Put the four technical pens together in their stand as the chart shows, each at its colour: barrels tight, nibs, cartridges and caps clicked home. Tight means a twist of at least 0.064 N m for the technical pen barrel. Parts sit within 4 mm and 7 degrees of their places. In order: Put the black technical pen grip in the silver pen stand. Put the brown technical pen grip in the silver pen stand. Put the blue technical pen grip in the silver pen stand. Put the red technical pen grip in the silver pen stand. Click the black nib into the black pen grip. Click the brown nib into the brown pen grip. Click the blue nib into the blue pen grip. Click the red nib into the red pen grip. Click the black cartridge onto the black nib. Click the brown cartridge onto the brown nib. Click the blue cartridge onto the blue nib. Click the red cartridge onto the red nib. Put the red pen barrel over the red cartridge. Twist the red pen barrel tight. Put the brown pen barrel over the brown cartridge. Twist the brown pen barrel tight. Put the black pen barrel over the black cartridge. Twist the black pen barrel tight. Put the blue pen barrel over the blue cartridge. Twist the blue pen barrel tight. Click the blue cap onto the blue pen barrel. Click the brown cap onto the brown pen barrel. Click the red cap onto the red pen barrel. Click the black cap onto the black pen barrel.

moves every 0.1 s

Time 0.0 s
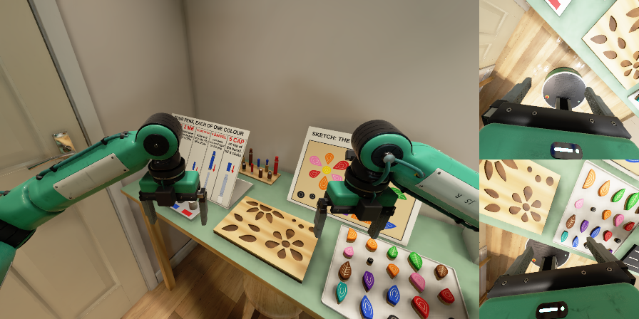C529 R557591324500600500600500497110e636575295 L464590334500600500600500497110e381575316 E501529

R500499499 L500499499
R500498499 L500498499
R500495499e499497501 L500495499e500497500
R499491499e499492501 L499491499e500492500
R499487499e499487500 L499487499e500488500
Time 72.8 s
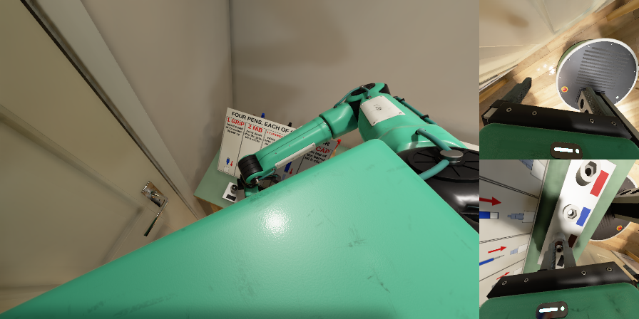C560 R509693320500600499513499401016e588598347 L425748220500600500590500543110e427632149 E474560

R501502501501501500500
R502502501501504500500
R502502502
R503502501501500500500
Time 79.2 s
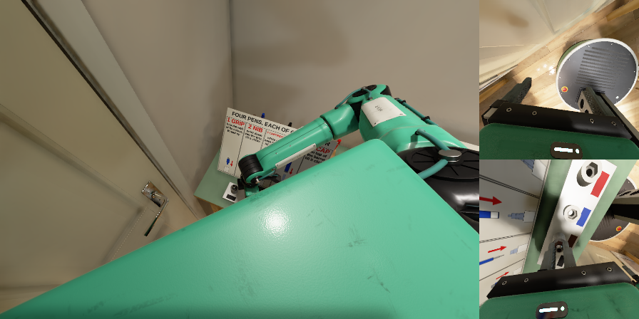C560 R509693320500600499514499401016e589599346 L425748220500600500590500543110e427632149 E474560

hold
hold
R501499499500500500500
hold
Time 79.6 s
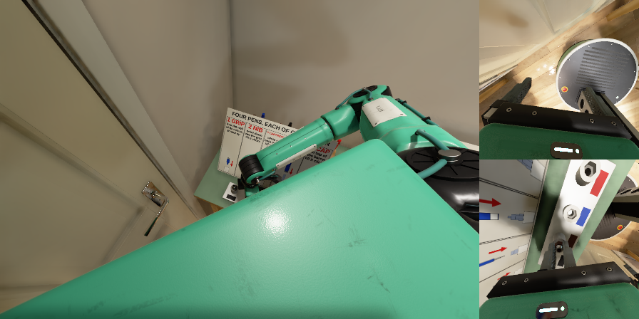C560 R509693320499600499512499401016e590599346 L425748220500600500590500543110e427632149 E474560

hold
R501500500
R500499499
hold
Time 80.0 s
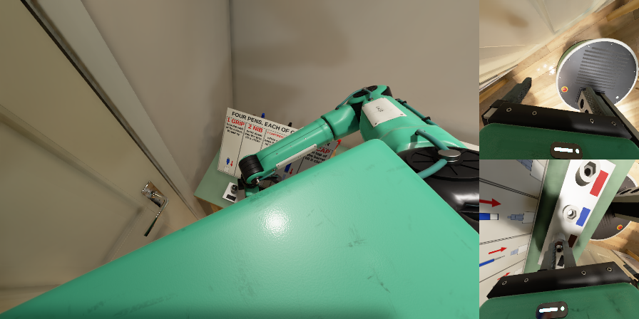C560 R509693320500600499512500401016e589599346 L425748219500600500590500543110e427632149 E474560

hold
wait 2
R502501500500500500517
R502501500500500499500
R502496500
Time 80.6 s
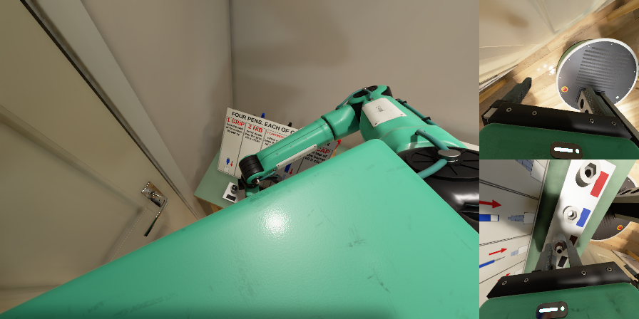C560 R509693320500600499512499401033e589599346 L425748219500600500590500543110e427632149 E474560

R500488500
R500478502
R501469504
R503461512
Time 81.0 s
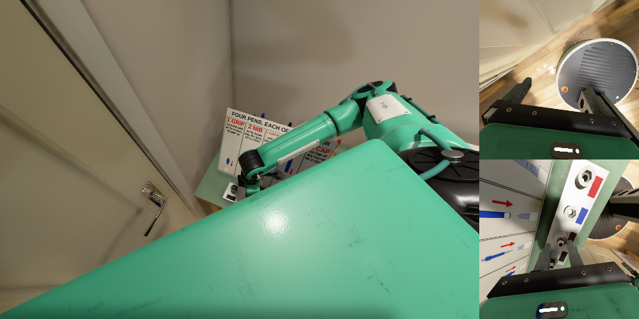C560 R509685321500600499512499401033e591596347 L425748219500600500590500543110e427632149 E474560

R505454521
R506452526e515467507
R505451527e514467505
R505451528500501499500e514469503
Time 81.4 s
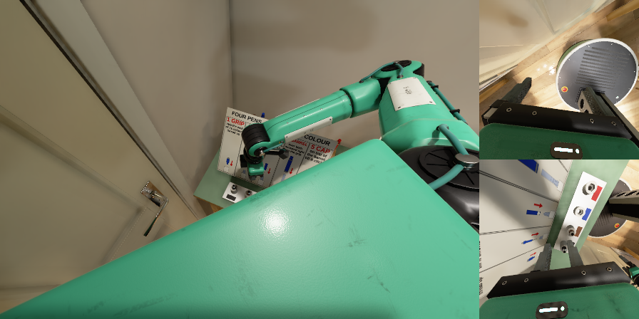C560 R511665331500600500512500401033e598582349 L425748219500600500590500543110e427632149 E474560

R504450530e513470501
R504453532e512472500
R504455535
R503460538
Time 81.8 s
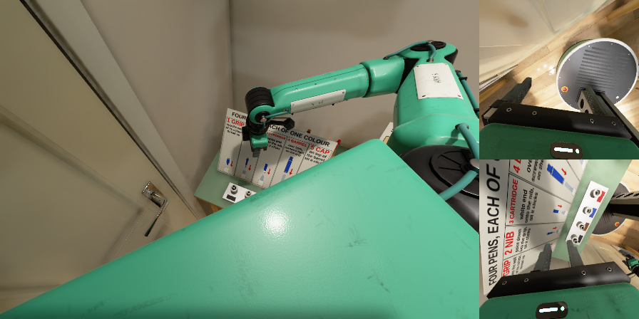C560 R513646345501600500511499401033e603571349 L425749219500600500590500543110e427632149 E474560

R502464541500501500500
R499471545
R498479548
R498486551501501500500
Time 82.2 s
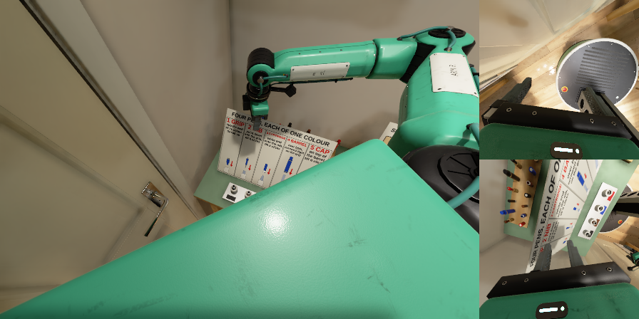C560 R513634364500600499510499400033e604566350 L425749219500600500590500543110e427632149 E474560

R501492554
R507499555501501500500e490496506
R513508553
R516519547501501500500
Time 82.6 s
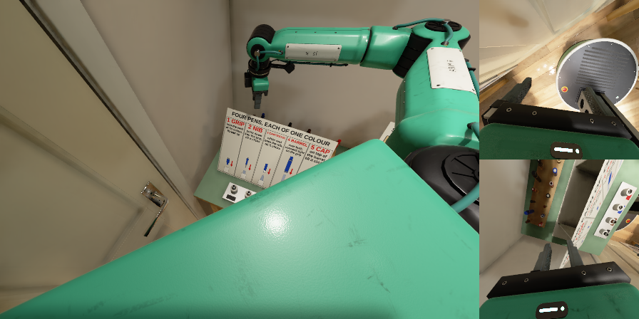C560 R515632384501600499508499400033e601564351 L425748219500600500590500543110e427632149 E474560

R516529540
R514541531
R510549521
R506554512
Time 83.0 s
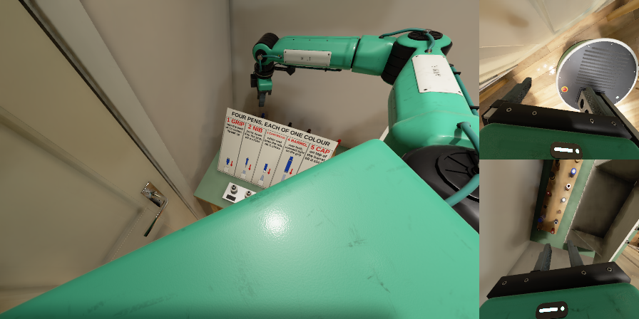C560 R522649401501600499508499400033e597570352 L425748219500600500590500543110e427632149 E474560

R503556506
R501558502
R500558501e481524502
R500551500
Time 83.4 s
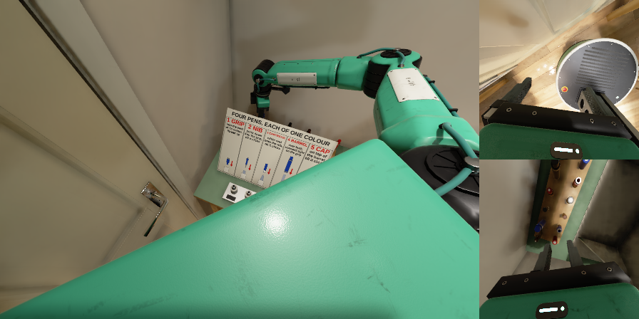C560 R522673404501600499508499400033e590580353 L425748219500600500590500543110e427632149 E474560

R500542499
R500532498
R500525497
R500517498
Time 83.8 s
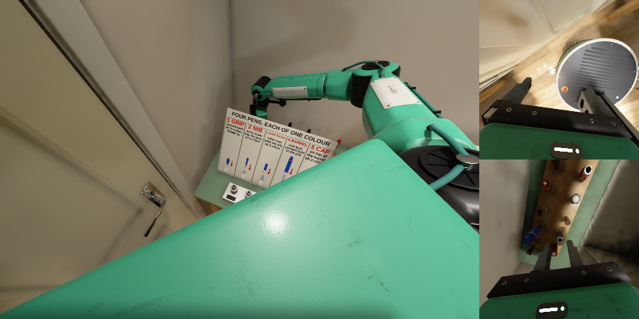C560 R523688404501600500508500400033e586587352 L425748219500600500590500543110e427632149 E474560

R499511499
R500506499
R501503498
hold
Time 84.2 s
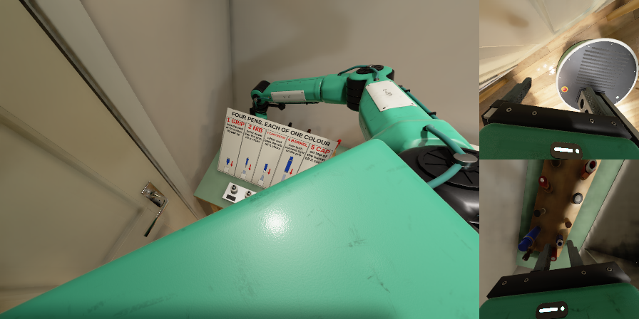C560 R523691404501600500508500400033e584589352 L425748219500600500590500543110e427632149 E474560

R500499499
hold
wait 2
R501502498500501500500
R501506498499501501500
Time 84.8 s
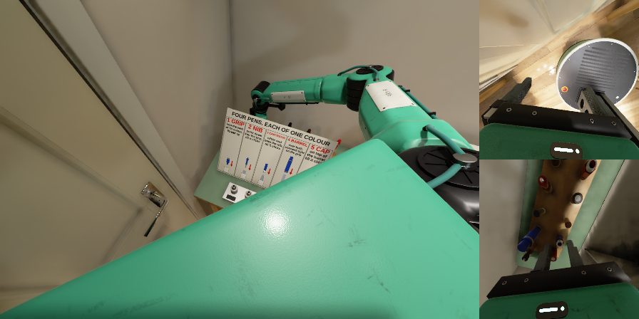C560 R523692403501600500507500400033e584589352 L425748219500600500590500543110e427632149 E474560

R501508498
R501508499500501500500
R501507499
R500506499
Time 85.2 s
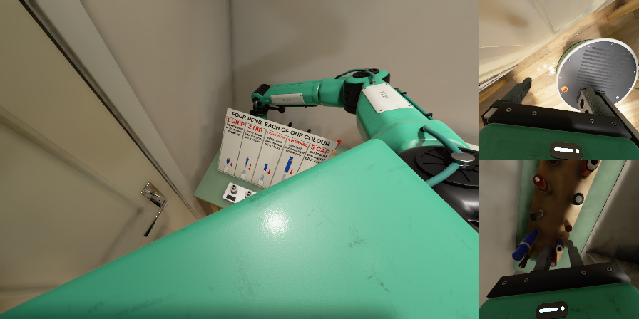C560 R523695403500600499506499400033e583591352 L425748219500600500590500543110e427632149 E474560

R500504499
R500502499
hold
hold
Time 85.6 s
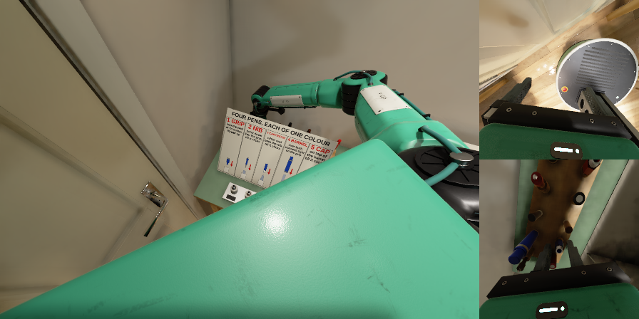C560 R523697403500600499506499400033e582592352 L425748219500600500590500543110e427632149 E474560

R500499499500500500468
hold
hold
hold
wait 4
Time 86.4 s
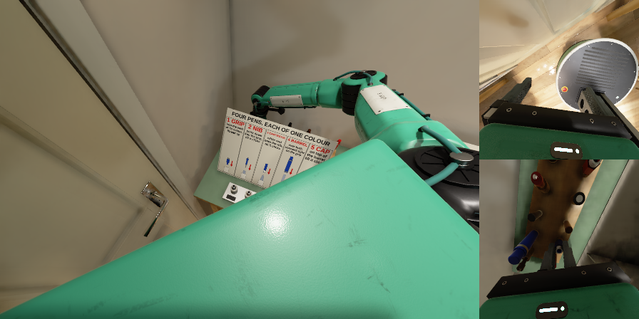C560 R523697403500600499506499400016e582592352 L425748219500600500590500543110e427632149 E474560

R500495500
R500490500
R501483499
R501477498
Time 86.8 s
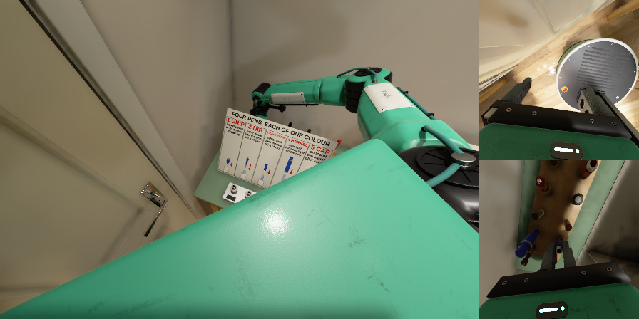C560 R523693403500600499506499400016e584590352 L425748219500600500590500543110e427632149 E474560

R500469497
R500461498
R501453498
R502446498
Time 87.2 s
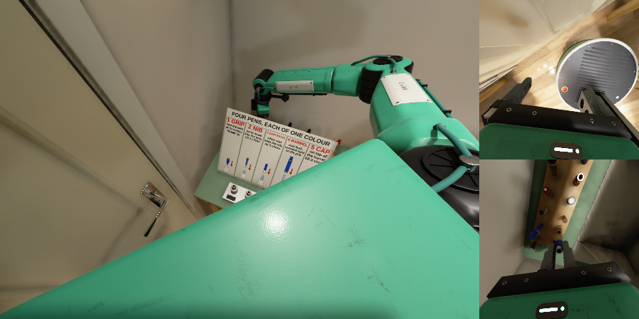C560 R524676403500600500506500400016e590583352 L425748219500600500590500543110e427632149 E474560

R503442497
R503442497e516473500
R502442496e513473500
R501444494
